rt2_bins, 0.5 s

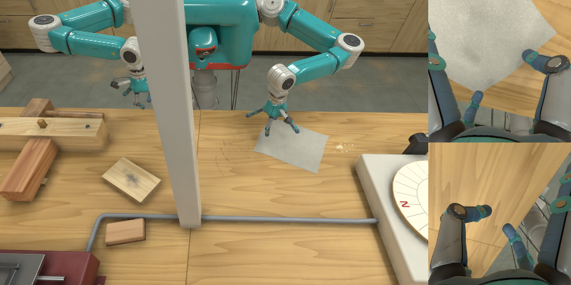R 347 -194 968, 0 0 -100, -93 38 0, 25, tips 0 -23 121, 94 0 111, 0 15 119, -94 0 111. L 396 276 909, 0 1 -100, 91 -41 0, 80, tips 0 47 123, 96 0 109, 0 -47 123, -96 0 109. Camera 1118 84 1642, -65 -2 -76, -3 100 0

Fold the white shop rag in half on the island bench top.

0 128 128 128 128 128 128 178 128 127 129 128 128 128 128 132 129 128 128 128 128 128 129 128 128 128 91 128 128 128 128 128 128 128 128 128 128 128 127
